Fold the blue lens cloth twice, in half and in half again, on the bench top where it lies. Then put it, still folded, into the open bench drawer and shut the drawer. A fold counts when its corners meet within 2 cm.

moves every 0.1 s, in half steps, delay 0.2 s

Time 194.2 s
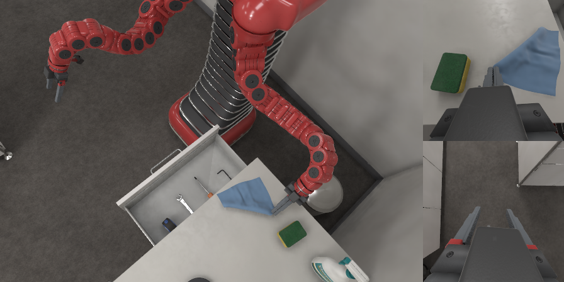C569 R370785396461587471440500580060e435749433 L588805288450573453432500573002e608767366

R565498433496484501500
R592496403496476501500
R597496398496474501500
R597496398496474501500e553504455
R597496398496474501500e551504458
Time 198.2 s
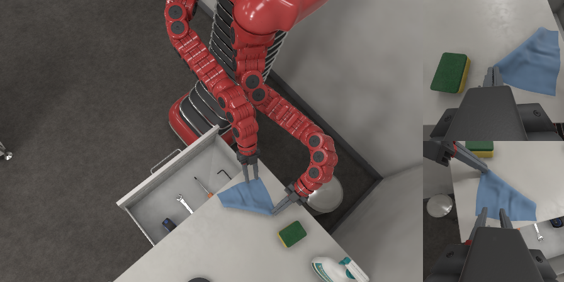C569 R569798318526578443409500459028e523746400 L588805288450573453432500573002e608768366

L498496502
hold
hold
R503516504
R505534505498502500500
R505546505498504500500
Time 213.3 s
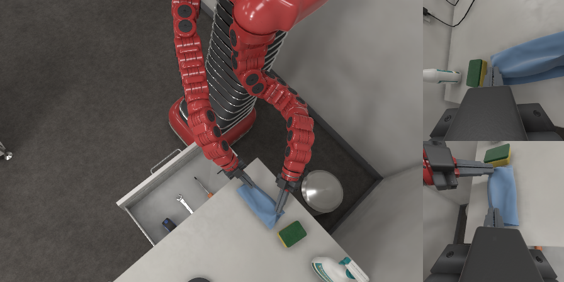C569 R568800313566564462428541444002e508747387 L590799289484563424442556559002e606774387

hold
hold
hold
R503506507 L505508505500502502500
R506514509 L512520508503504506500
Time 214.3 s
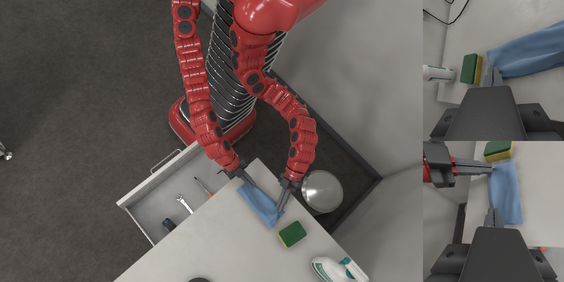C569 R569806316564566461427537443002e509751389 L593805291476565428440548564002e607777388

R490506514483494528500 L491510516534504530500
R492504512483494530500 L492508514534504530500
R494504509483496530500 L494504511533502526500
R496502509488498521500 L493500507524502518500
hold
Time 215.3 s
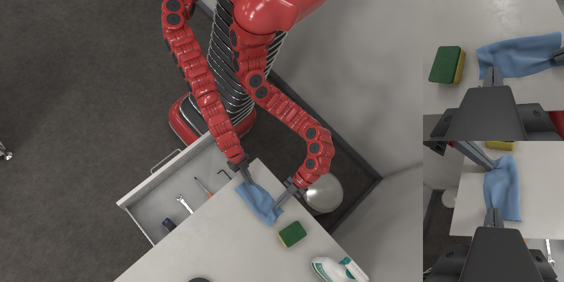C569 R566808318548574453423509437002e511741392 L590809294455574450435511575002e610773375

hold
R501496504
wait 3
R499494506 L499494504
R496492509 L495492507
R492490512496500503500 L494492511502500502500
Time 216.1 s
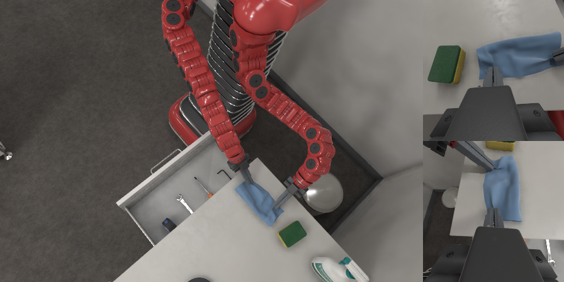C569 R567808318548574453423509437002e511741392 L591809295454574450435510575002e610773375

R490494512495500505500 L494494513505500505500
R494502511494500509500 L496500513510500510500
R496508509492500512500 L498502509513500514500
R497504505492500510500 L499504504512500510500
hold
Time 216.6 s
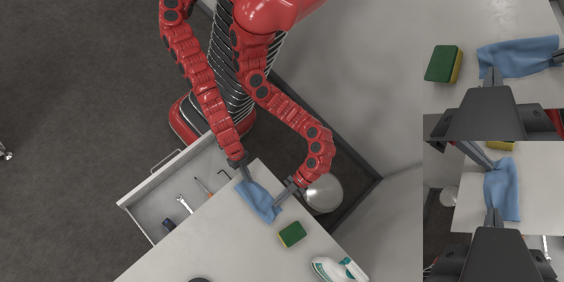C569 R565808320545574450423505436002e511738394 L590808297452574453434505575002e611773375

hold
R498498502
hold
R500500502500500502508 L501496504500500502508
R500502502 L501498504503498504500
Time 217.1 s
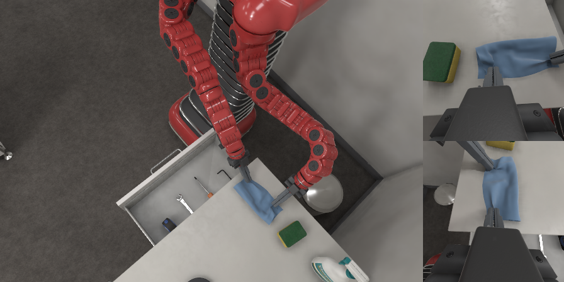C569 R565808320543574448423500436002e513736395 L589809297450574456434500575002e611772372

R500506500 L503498504505496505500
hold
R500502502 L500498502
hold
hold
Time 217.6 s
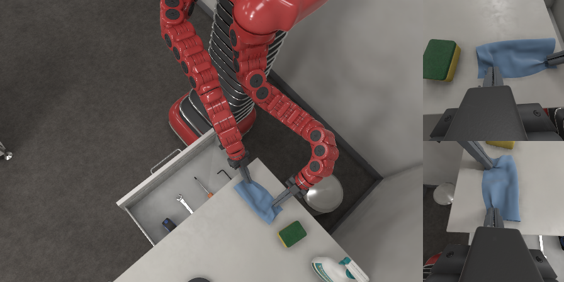C569 R565809320543574448423500436002e513737394 L590809297449574457433497574002e611772372

R499502504500500500500
hold
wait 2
L504498497500500502540
L507498495502498502500
L511498492
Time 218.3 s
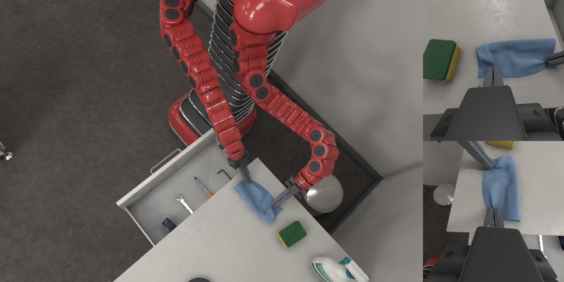C569 R565809320543574448423500436002e513737394 L590809297449574457433497574002e611772372

L511498492502496502500
hold
hold
L502500502
hold
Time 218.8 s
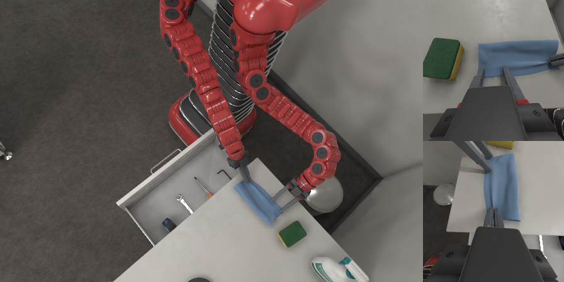C569 R565809320543574448423500436002e513737394 L591809295448574457432495573042e611770369

hold
R498500500497500505527
R496498499495500507500
R496498499495500507500
hold
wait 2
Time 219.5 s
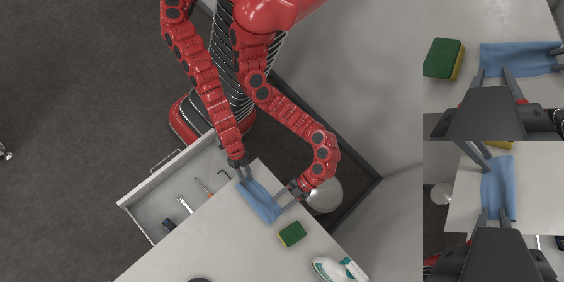C569 R564809319541574446423496436029e514735395 L592809295448574457432495573042e611770369

hold
hold
Re496512501
Re491518504
Re489528504
Re489532506 Le498496498
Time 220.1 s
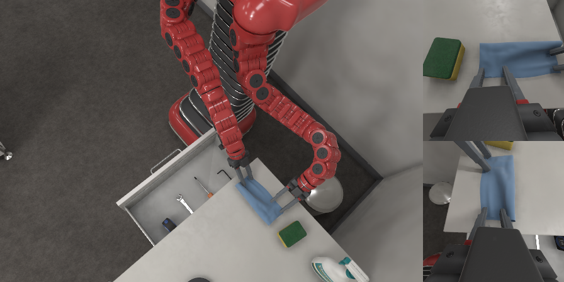C569 R564809319540574446423496436029e514735395 L592809295448574457432495573042e611770369

Re489536506 Le498496498
Re491540508
Re494544509 Le501508496
R500498502e498552511
Re503550516
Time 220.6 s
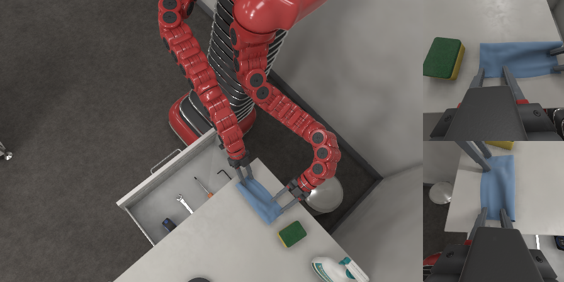C569 R565809319540574446423496436029e512741396 L592809295448574457432495573042e611770370

R500498502e509554517
Re515552515
R500500500e521550514
R500498500e525546514
Re525540512
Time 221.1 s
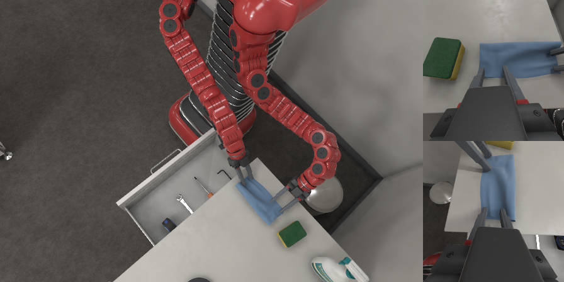C569 R565809319541574447423496436029e513752399 L592809295448574457432495573042e611771369

Re525536512
R498500502e524534508
Re521528504
hold
Re515520503
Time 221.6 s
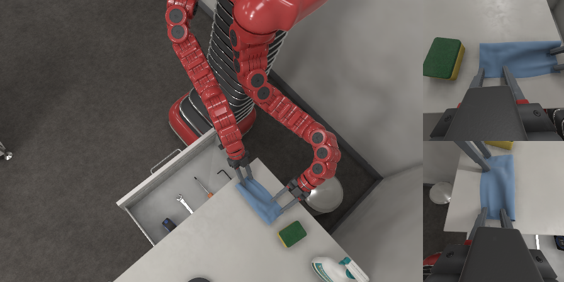C569 R564809319541574447423496436029e517761402 L592809295448574457432495573042e611771369

R500500502e510514500 Le498492498
Re513520504
hold
Re509516496
hold
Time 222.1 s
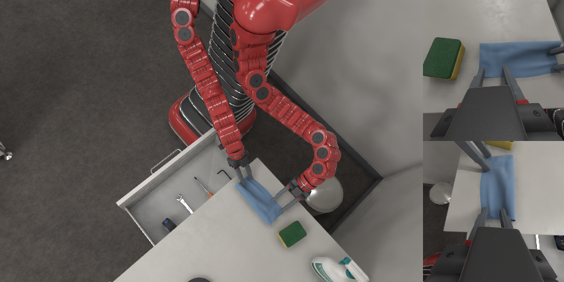C569 R564809319541574446423496436029e520765403 L592809295448574457432495573042e611770369

hold
Re505508495
hold
hold
hold
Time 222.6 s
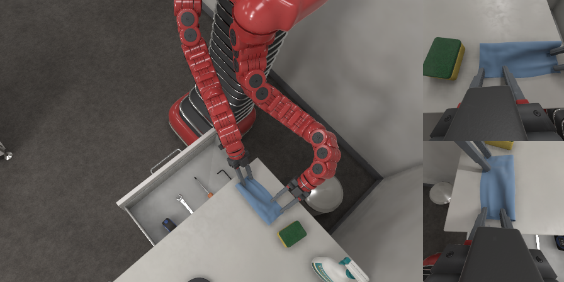C569 R564809319541574446423496436029e521768402 L592809295448574457432495573042e611770370

R500500502
R500500502
hold
hold
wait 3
R500500502e497500496
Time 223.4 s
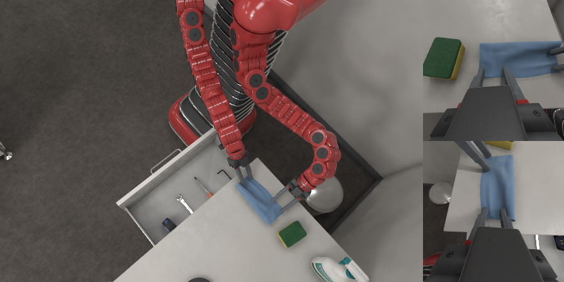C569 R564809319540574446423496436029e521768403 L592809295448574457432495573042e611770370

R500492502e498484498 L500494502e501500496
R500478502e503488495 L500480502e505490495
R496460503 L496464503
R490444502500502500500 L487452507502502498500
R468444502500506500500 L476452513503502493500
R430454505502516500500 L463454519502502491500
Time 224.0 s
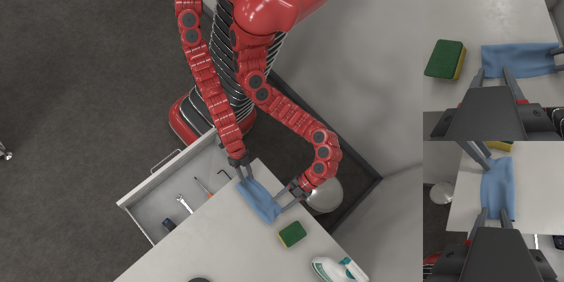C569 R564806319540574446423496436029e522767402 L592806295449574457431495573042e612769369

R391466506504522499500 L453458521504502489500
R369472504504528499500e419510503 L450462526504502489500e488468510
R361480506504528499500 L448462524506502487500e485464505
R359476506504528499500 L446464526506502489500
R347470508504530499500 L453466521504502489500
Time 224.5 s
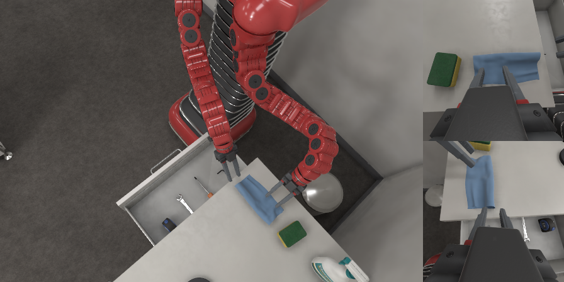C569 R547798320534575443416498446029e515767404 L583797299454579459432498573042e610764371

R359474508506530499500e392470508 L468476516
R359478508506530499500e386460513 L487486507502502498500
R359476508506530499500
R345470511504532499500
R349472510504530499500 L498496502
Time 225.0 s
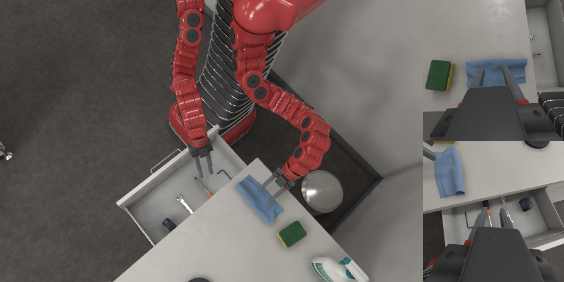C569 R518794321523576439406500465029e495766405 L576792302459583462432500574042e608758372

R357476511504530499500
R362478512504528499500
R362478514504530499500
R363478520504528499500
R364480526504530499500
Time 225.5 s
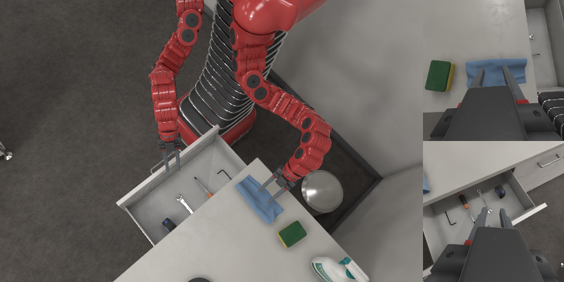C569 R486788324509578438401501486029e476760409 L576792302458583462433500574042e608758371

R366480533504530499500e440474526
R365482542504530499500e438472528
R369484549506530499500
R370486557506532499500
R373488563506532499500
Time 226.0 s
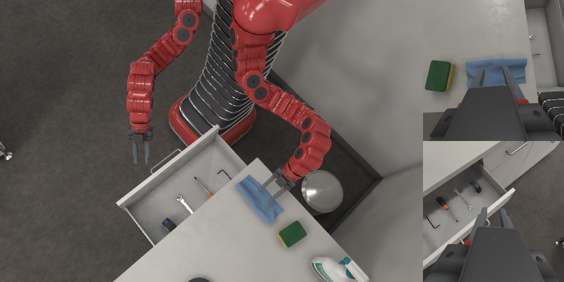C569 R457785330497580440400502508029e462755413 L576792302458583462433500574042e608758371

R377490570504532499500
R380492576504532499500
R385494581504532499500
R390494586504532497500
R393496591504532497500
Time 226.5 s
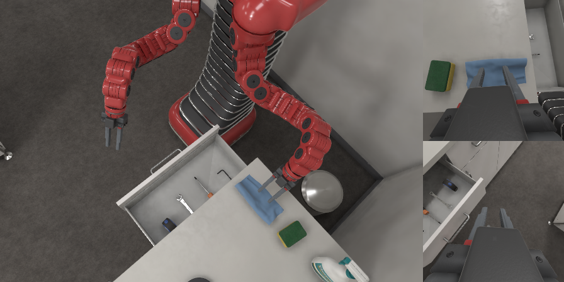C569 R431783344484582445405503532029e449752423 L576792302458583462433500574042e608758371

R393498593506530497500e445500555
R394500595506530499500
R394498595506530499500
R394496595506532499500
R394496595504532499500
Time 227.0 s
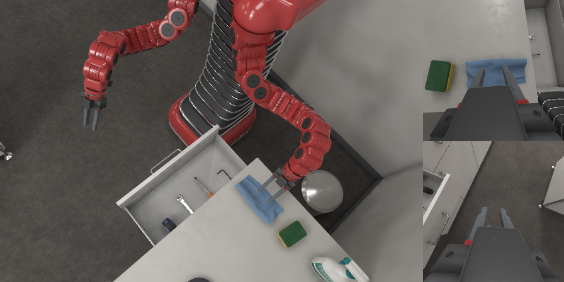C569 R408783364473584452415503553029e437751436 L576792302458583462433500574042e608758371

R395496593504530499500
R396498595504530499500
R396496595506530499500
R394498597506532499500e470496526
R410498584504528499500e470500514
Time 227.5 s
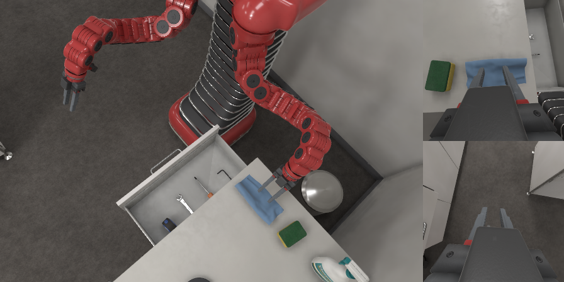C569 R385782384464585462429502571029e429749447 L576792302458583462433500574042e608758371

R441496554502518500500e479504508
hold
R495496507
R503498504
hold
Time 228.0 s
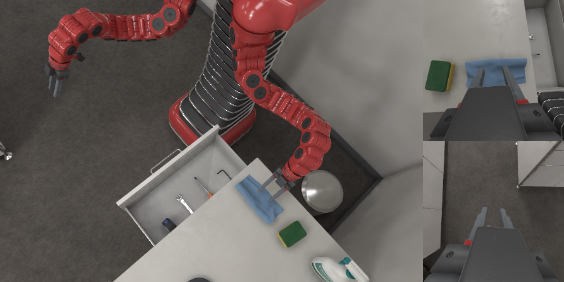C569 R371782396460587470440501580029e424748450 L576792302458583462433500574042e608758371

L498504502498500502538
L498524502495500505500
L498544502490500510500
L498558500486500513500
L498558500486500513500
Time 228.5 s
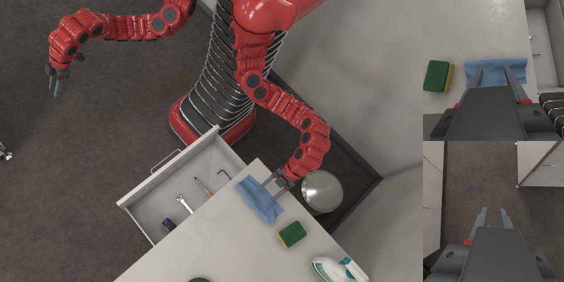C569 R371782397460587470440500580029e424748451 L576795302457582461433500574056e608759372

L498550502490500510500
L498538502491500508500
L499530504
L500522502
L502516502
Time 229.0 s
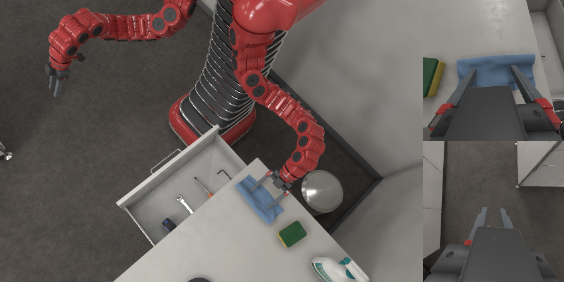C569 R371782397460587470440500580029e424748450 L575806302450575456433500574080e608771378

L502512502500500500500
L500508502
L500502502
hold
hold
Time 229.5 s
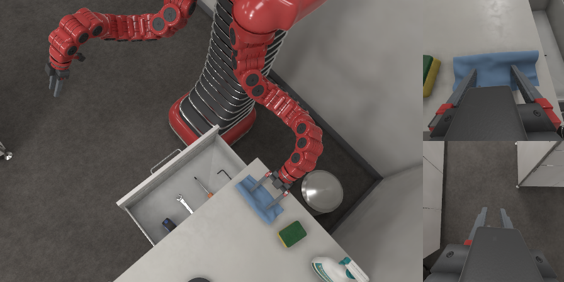C569 R371782397460587470440500580029e424748450 L575809302450574455433500575080e607774379

L500502502500500500497
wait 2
L502502502502500500497
hold
L502502502500500498497
hold
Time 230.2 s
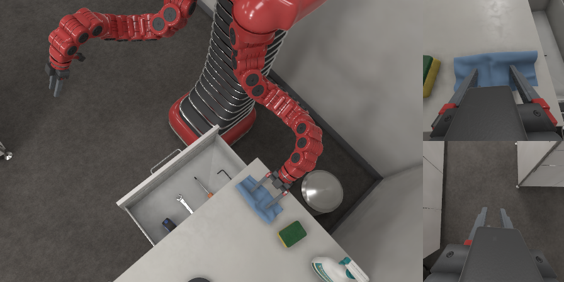C569 R371782397460587470440500580029e424748450 L575809302450574455433500575074e607774379

L500502502500500500497
hold
L502502502502498500497
hold
L502502502502500498497
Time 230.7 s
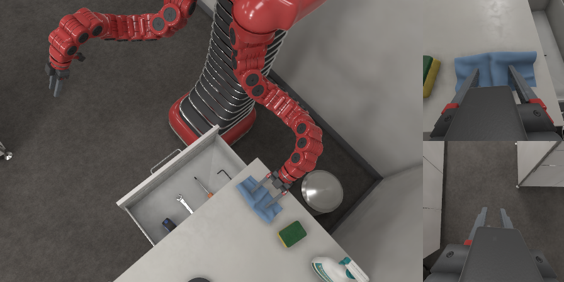C569 R371782397460587470440500580029e424748450 L575809302449574455434500575068e607774379

L502502502500500500500
L500502502500500500497
hold
L500502502502500498497
hold
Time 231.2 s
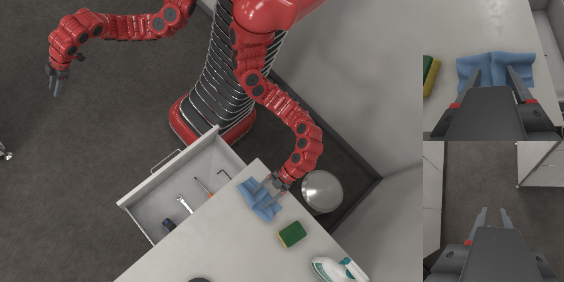C569 R371782397460587470440500580029e424748450 L575809301450574455433500575060e607774379

L502502502500500500497
L502502502500500500500
L502502502500500500497
hold
L502502502500498500497
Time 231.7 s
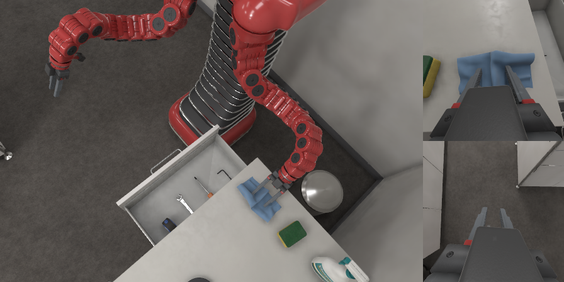C569 R371782397460587470440500580029e424748450 L575809302450574455433500575054e607774379

hold
L502502502502500500497
L502502502502500498500
L500502502502500498497
hold
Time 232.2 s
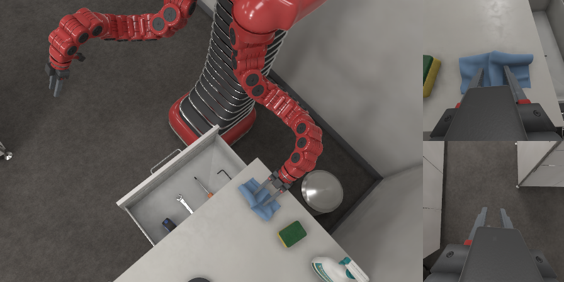C569 R371782397460587470440500580029e424748450 L575809301450574455433500574046e607774379

L501502504500500500497
L502502502
L502502502500500500497
hold
L502502502502500500497
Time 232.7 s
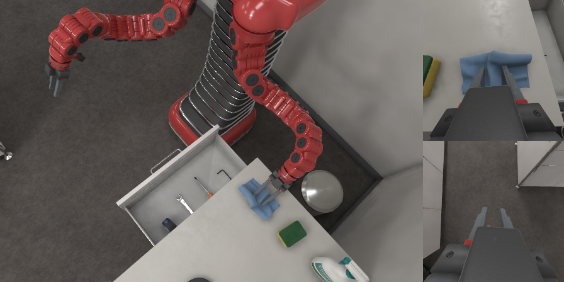C569 R371782397460587470440500580029e424748450 L575809302450574455433500575040e607774379

hold
L502502502500500500497
hold
L500502502500498500497
hold
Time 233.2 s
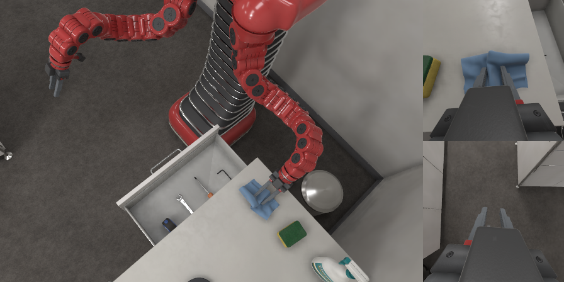C569 R371782397460587470440500580029e424748450 L575809301449574455434500575031e607774379

L500502502502500498497
hold
L502502502502500500497
hold
L502502502500498500497
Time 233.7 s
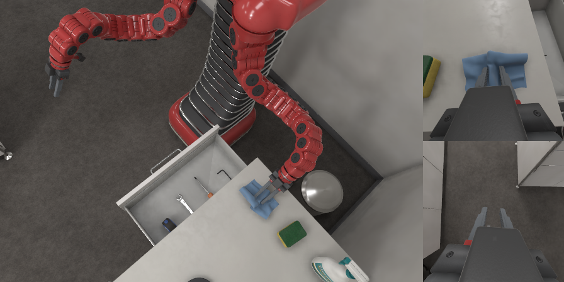C569 R371782397460587470440500580029e424748450 L575809302450574455434500575023e607774379

hold
L502502502500500498497
hold
L502502502502500500497
hold
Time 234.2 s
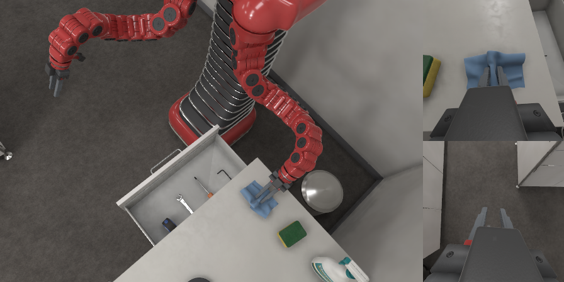C569 R371782397460587470440500580029e424748450 L575809301450574455433500574017e607774379

L500502502500500500497
hold
L501502504500500500497
hold
L502502502502500500497
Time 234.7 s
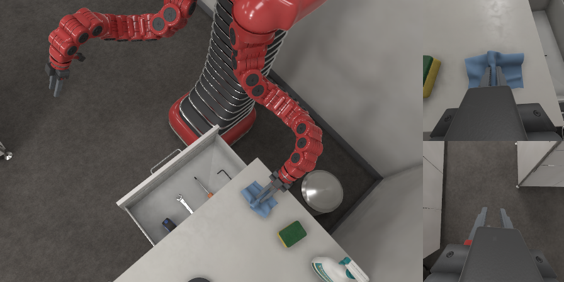C569 R371782397460587470440500580029e424748450 L575809301450574455433500575012e607774379

hold
hold
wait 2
L502502502500498500508
hold
hold
